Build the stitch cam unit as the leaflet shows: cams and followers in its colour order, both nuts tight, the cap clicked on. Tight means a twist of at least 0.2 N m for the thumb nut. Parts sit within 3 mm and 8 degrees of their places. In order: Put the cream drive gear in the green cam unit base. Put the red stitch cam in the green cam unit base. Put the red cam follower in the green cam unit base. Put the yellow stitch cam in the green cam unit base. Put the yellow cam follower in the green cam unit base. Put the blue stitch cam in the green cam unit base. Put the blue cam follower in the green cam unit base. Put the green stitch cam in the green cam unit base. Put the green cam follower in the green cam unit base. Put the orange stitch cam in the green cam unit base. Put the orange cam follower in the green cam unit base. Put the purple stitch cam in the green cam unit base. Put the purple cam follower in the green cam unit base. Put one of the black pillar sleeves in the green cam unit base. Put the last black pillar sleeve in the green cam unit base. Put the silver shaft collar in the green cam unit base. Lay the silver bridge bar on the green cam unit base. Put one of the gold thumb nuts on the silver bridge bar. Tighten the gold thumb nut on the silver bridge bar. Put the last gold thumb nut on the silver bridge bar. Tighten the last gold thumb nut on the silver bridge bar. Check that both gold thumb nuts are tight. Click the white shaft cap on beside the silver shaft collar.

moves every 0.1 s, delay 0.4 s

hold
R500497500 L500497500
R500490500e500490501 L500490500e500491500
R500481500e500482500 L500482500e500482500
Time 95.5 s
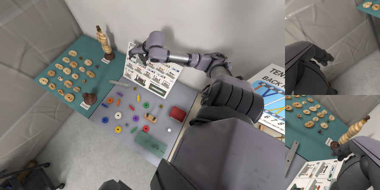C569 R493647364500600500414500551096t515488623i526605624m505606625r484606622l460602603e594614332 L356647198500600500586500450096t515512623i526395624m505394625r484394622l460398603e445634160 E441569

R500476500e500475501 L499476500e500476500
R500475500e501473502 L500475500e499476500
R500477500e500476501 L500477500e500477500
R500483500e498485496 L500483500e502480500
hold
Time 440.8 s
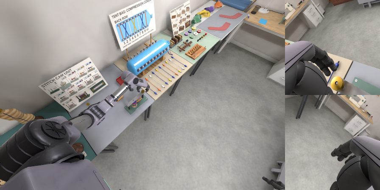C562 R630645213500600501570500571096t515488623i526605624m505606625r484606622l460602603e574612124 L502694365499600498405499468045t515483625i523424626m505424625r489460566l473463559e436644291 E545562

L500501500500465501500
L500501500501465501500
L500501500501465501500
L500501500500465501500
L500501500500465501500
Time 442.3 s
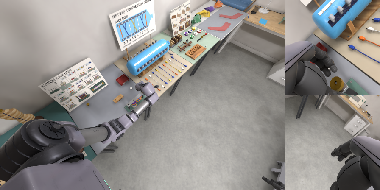C562 R630645213500600500570500571096t515488623i526605624m505606625r484606622l460602603e574612124 L502694365502600500558499418042t515482625i523425626m505425625r489460566l473463559e469644279 E545562

L500503500
L501501500500500500500
hold
hold
L500501500t500498500i500502500m500501500
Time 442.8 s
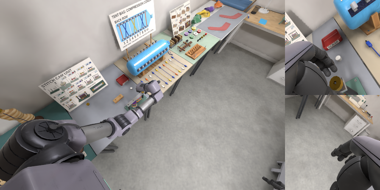C562 R630645213500600501570500571096t515488623i526605624m505606625r484606622l460602603e574612124 L502694365501600500576499435042t515482625i523425626m505425625r489460566l473463559e473642282 E545562

L500502500t500495500i499506500m500504500
Lt500494500
Lt500495500i499506500m500504501
Lt500495500i499506500m500504501
Lt500495500i499506500m500505500
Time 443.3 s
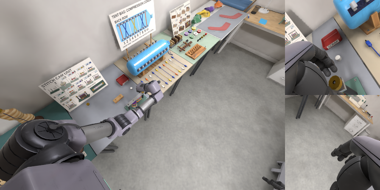C562 R630645213500600501570500571096t515488623i526605624m505606625r484606622l460602603e574612124 L502695365501600500576499435040t515481625i523426626m505425625r489460566l473463559e473642282 E545562

Lt500495500i499506500m500506500
Lt500495500m500506500
Lt500500499i500501500m500506500
Lt500500499i500501499m500506499
Lt501491498i499507498m500503498
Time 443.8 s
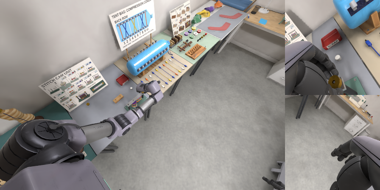C562 R630645213500600501570500571096t515488623i526605624m505606625r484606622l460602603e574612124 L502695365501600500576499435024t515473625i522435626m505433626r489460566l473463559e473642282 E545562

L500500499t501484496i499510497m500505497r500500497l500500498
Lt501484496
Lr500500497l500500497
L500500500500501500500t502484496i499510497m500506497r500500497
L500500500500505500500t502486497i499509498m500505498l500500498
L500500500500511500500r500500497l500500498
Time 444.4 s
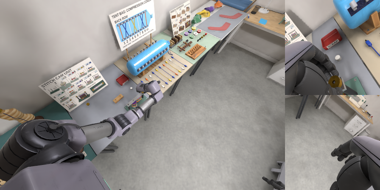C562 R630645213500600501570500571096t515488623i526605624m505606625r484606622l460602603e574612124 L502695365501600500576499435019t515471624i522437626m505437625r489460564l473463558e473642282 E545562

L500500499500519500500r500499497l500500498
L500500499500525500500i499510497l500499498
L500500500500528500500r500499498l500499498
L500500500500529500500t501485495i499511496m500506497r500499498l500499498
L500500500500529500500t501483495i499512496m500507497l500499498
